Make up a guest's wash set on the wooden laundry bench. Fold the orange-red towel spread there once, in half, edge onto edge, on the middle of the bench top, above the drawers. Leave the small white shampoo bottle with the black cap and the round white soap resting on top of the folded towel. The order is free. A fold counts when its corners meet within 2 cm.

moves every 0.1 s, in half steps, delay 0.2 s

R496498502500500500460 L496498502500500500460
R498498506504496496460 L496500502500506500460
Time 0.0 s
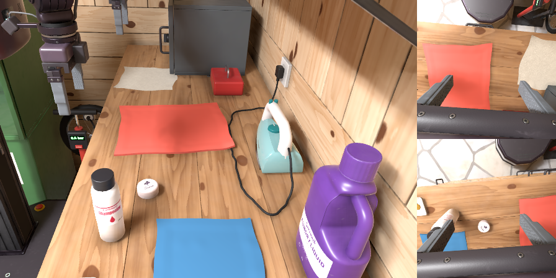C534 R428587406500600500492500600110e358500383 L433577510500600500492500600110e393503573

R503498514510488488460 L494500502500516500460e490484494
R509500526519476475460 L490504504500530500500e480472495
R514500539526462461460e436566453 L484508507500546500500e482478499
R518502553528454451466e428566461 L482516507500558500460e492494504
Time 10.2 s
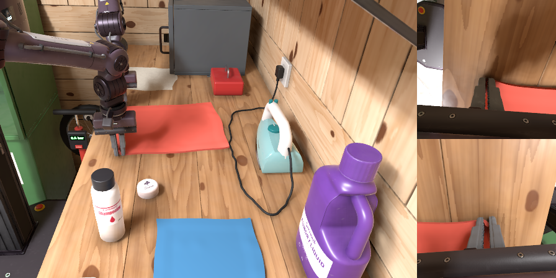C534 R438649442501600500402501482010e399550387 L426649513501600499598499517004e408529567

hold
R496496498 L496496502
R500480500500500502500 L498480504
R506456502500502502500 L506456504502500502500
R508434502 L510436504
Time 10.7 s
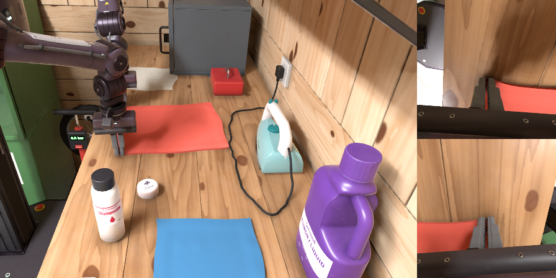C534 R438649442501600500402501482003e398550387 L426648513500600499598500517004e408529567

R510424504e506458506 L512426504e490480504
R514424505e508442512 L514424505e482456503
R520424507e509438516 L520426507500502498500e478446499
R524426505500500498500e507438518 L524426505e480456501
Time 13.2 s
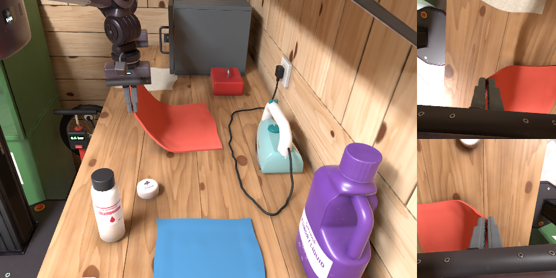C534 R451613444503600500402503483003e399524393 L439613515503600501598497517004e398509571

R579500515501496486500 L575506513501498486500
R579512515501498484500e527506535 L575518513501498484500
R571530513501500484500 L569534511501498484500e523540483
R563544511503500486500 L561548512501500486500e530560493
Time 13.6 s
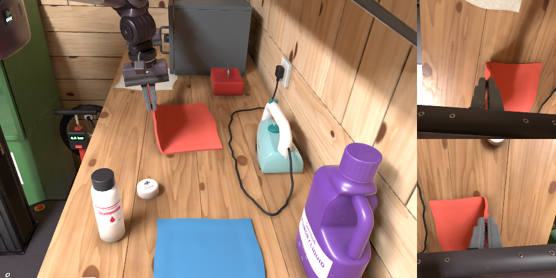C534 R466613446511599502403511481003e403524398 L453613518511599502598489518004e400511568

R559556512503500486500 L555558512501500486500e530568495
R555562512501500486500 L553562512501500486500
R551568512501500486500 L548566510501500486500
R548566510501500486500 L546564510501500486500e519562481
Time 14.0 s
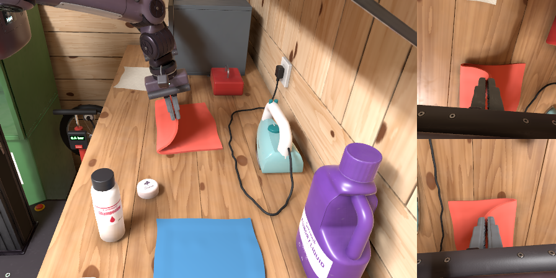C534 R481622449520598504404521481003e409529405 L467623520521598504596479519004e405521566

R546560510501500486500 L544558510502500488500e515564485
R545552512502500488500 L544550510502500490500e513562479
R542542510502500490500 L540540508500500492500e509556482
R536530509 L534530507500502494500e505548486
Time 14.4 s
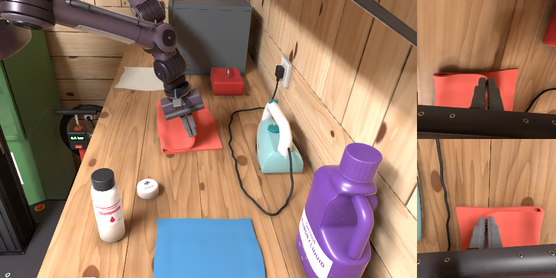C534 R493637451529596505406529481003e414538411 L478637522529596505594471519004e409534562

R524518505500500496500 L524518507500500494500e504536488
R514508505500500496500 L514508505
R504502502 L506502504
hold
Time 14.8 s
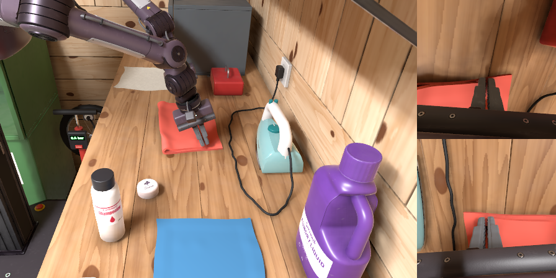C534 R501645453533594505408533481003e417545418 L487645524533594505592467519003e411543560

R498498500 L496500500502500498500
hold
hold
R504496502 L502498504
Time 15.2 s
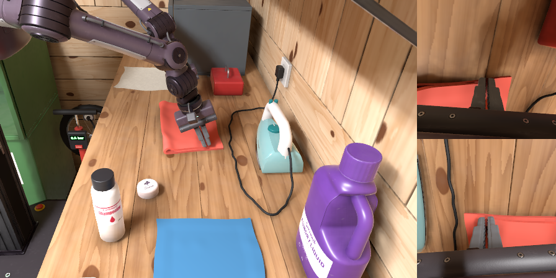C534 R502645453534594505408534481003e417546419 L488645524534594506592466519003e411544559

R512494504 L506496504
R514496505500500498500 L508498504
R512500506500500498516 L506500504500500500517
R506496502 L502494504
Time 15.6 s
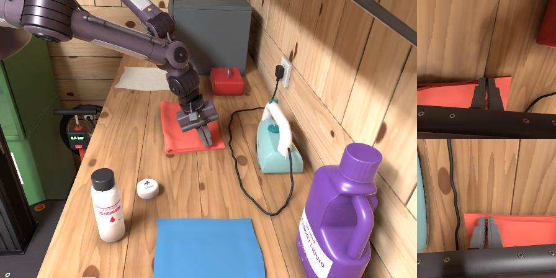C534 R504645453534594506408534481003e418546421 L489645524534594506592466518003e411544558

R502490502500500500536 L500490504500500500537
R508488502 L508488504
R518490505500500500532 L518488505500500498540
R524492507 L526490507500500498526
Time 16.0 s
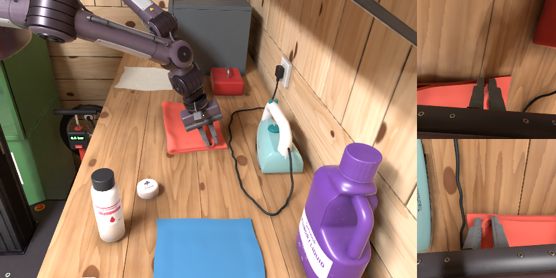C534 R506644454534594506408534481023e418547423 L490644525533594506592466519014e411544558

R528492509 L530494509e503534468
R528492507 L530494509
R526490507 L528492507
R518474505500500498500 L520476505
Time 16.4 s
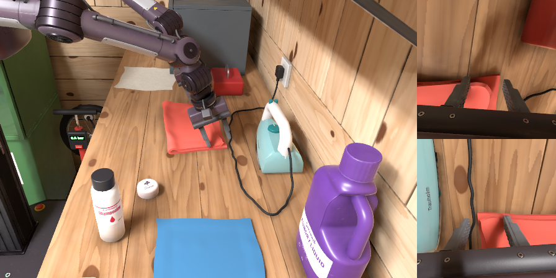C534 R512643455534594506408534481055e420550431 L496642526534594506592466518055e411547554

R506458504e499508536 L508462506
R490448498e502480494 L494448504
R476444497 L480442501e501474522
R470444493 L472444499500500500500e499472528
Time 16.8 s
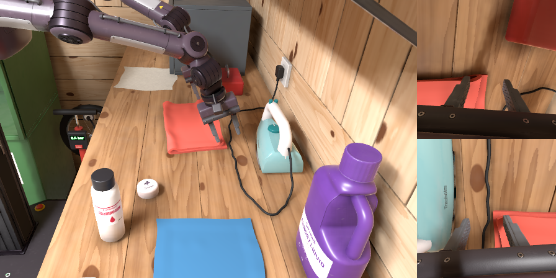C534 R518638456534594506408534481055e420553441 L502638527534594506592466518055e411548549

R470454495 L472454499
R480474497 L482474501
R492490500
hold
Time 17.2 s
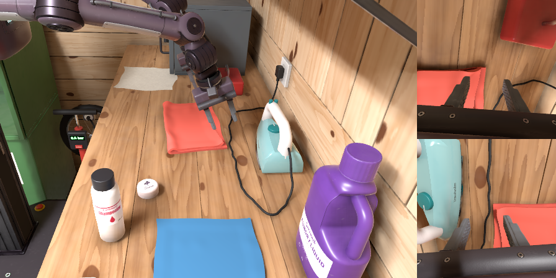C534 R514627455534594506408535481055e419542429 L498627526534594506592465518055e411540557

L498500502
hold
L494496500
hold
